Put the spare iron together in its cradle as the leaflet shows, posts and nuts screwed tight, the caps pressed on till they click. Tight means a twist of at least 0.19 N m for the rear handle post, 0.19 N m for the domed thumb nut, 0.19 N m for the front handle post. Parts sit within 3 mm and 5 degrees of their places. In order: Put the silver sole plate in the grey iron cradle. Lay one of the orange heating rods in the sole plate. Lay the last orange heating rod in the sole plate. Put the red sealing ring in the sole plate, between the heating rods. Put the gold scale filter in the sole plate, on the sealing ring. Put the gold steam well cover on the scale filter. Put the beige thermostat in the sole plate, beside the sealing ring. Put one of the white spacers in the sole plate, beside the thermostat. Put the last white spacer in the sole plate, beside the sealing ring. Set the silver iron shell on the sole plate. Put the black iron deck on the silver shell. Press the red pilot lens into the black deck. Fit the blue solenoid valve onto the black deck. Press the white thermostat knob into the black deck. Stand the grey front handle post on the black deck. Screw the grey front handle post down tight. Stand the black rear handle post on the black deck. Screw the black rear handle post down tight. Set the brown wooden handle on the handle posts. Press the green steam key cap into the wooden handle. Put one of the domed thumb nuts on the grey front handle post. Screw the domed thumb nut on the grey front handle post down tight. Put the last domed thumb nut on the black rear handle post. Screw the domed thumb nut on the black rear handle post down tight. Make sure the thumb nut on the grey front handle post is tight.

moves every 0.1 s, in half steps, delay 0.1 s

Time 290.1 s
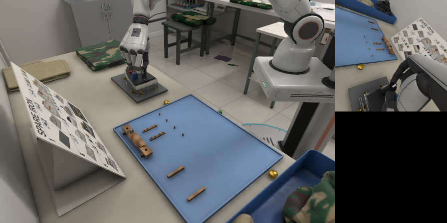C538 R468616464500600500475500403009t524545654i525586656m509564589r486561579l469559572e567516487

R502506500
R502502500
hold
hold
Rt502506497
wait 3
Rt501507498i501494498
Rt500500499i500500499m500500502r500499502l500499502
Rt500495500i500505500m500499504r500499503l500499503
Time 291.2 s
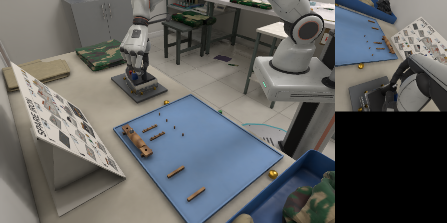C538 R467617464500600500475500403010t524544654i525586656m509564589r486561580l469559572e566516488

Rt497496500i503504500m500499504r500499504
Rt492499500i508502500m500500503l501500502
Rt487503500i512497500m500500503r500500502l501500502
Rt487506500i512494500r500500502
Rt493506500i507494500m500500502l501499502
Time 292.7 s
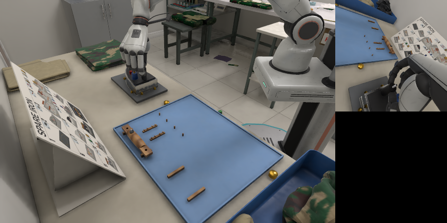C538 R467617464500600500475500403007t518546655i531584656m509563598r486559587l469557578e566516487

Rt508507497i496495497
hold
Rt502498500i498503500
Rt501495500i499505500
Rt500496500i501505500
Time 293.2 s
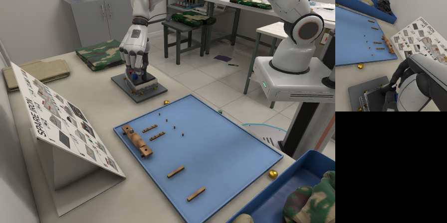C538 R467617464500600500475500403012t523542655i525588656m509563599r486559588l470557579e566516487

Rt495498500i506502500
Rt489502500i511498500
Rt486505500i512495500
Rt490507499i509494499
Rt497507499i503494499
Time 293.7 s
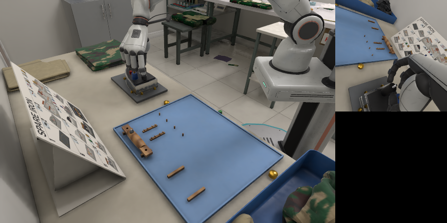C538 R467617464500600500475500403008t509545654i540585656m509563599r486559588l470557579e566516487

Rt503508498i497492498
Rt506509498i495491498
Rt506506499i495494498
Rt506505499
Rt507504498i495496497
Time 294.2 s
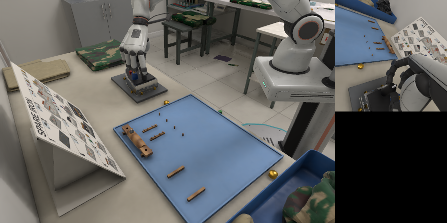C538 R467617464500600500475500403001t511550654i537581656m509563599r486559588l470557579e566516487

Rt508504498i495496497
Rt509504498i494496497
Rt510504497i494496497
Rt510505497i495495497
Rt509506497i496495497
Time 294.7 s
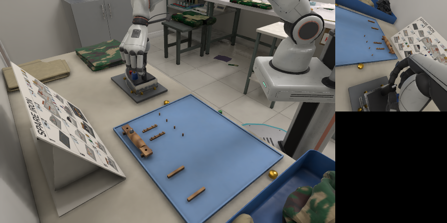C538 R467617464500600500475500403007t519545654i529585656m509563599r486559588l470557579e566516487

Rt507507497i497494497
Rt504499500i498502500
Rt502496500i499505500
Rt501495500i500505500
Rt497497500i504503500
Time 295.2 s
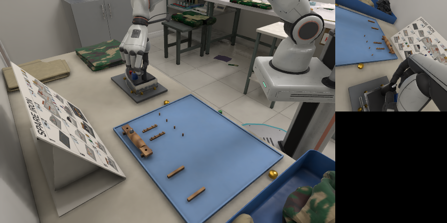C538 R467617464500600500475500403014t524541654i525589656m509563599r486559588l470557579e566516487

R502498500t491500500i509499500
Rt487504500i513496500
Rt487506500i511494500
Rt494507499i506494499
Rt501508499i499493499
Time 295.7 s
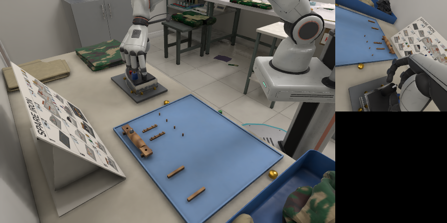C538 R467617464500600500475500403006t508546654i541584656m509563599r486559588l470557579e566516487

Rt506509498i495492497
Rt507507499i495493498
Rt506505499i496495498
Rt507504499i496495498
Rt507504498i495496497
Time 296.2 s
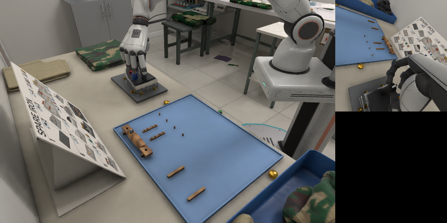C538 R467617464500600500475500403002t512549655i537582656m509563599r486559588l470557579e566516487

Rt508504497i494496497
Rt509504497i494496497
Rt510505497i494496497
Rt510506497i495495497
Ri496495497
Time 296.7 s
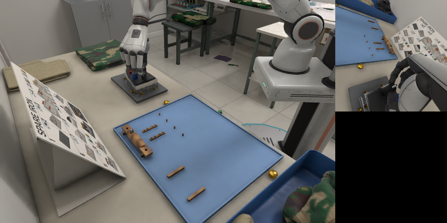C538 R467617464500600500475500403008t520545655i528585656m509563599r486559588l470557579e566516487

Rt504500500i497501500
Rt502497500i499503500
Rt501495500i500505500
Rt499497500i502504500
Rt493499500i507501500
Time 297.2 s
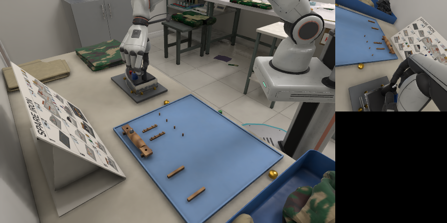C538 R467617464500600500475500403015t523541655i526590656m509563599r486559588l470557579e566516487

Rt488503500i512497500
Rt487506500i513494500
Rt492506499i508494499
Rt499507499i501494499
Rt504508498i496492498
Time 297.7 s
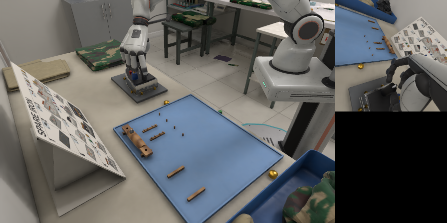C538 R467617464500600500475500403005t509547654i541583655m509563599r486559588l470557579e566516487

Rt506509499i495492498
Rt506506499
Rt506505499i496495498
Rt507504498i495496497
Rt508504498i494496497
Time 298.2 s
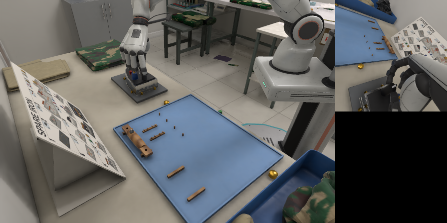C538 R467617464500600500475500403002t512549655i537582656m509563599r486559588l470557579e566516487

Rt509504497i494496497
Rt510505497i494496497
Rt510505497i495495497
Rt509506497i496495497
Rt507507497
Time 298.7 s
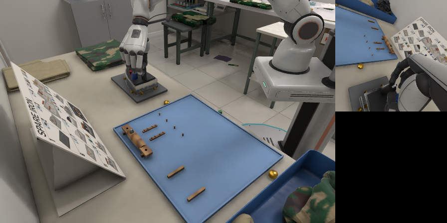C538 R467617464500600500475500403008t521545655i527585656m509563599r486559588l470557579e566516487

Rt503499500i498502500
Rt502496500i499505500
Rt501496500i500505500
Rt496498500i505503500
Rt490501500i510499500
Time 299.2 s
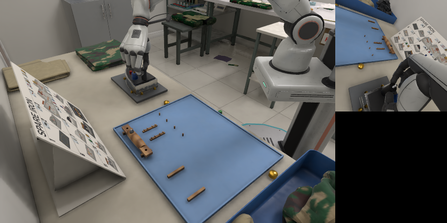C538 R467617464500600500475500403015t523541655i527590656m509563599r486559588l470557579e566516487

Rt486504500i513495500
Rt488506500i510494500
Rt495507499i504494499
Rt503508498i498493498
Rt506509498i495491497
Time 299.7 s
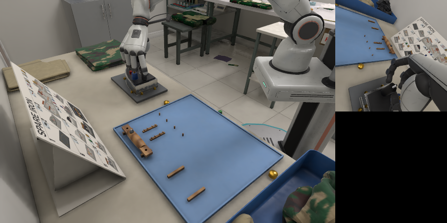C538 R467617464500600500475500403002t509549654i540582655m509563599r486559588l470557579e566516487

Rt507506499
Ri496495498
Rt507504499i495496498
Rt508504498i494496497
Rt509504497i494496497
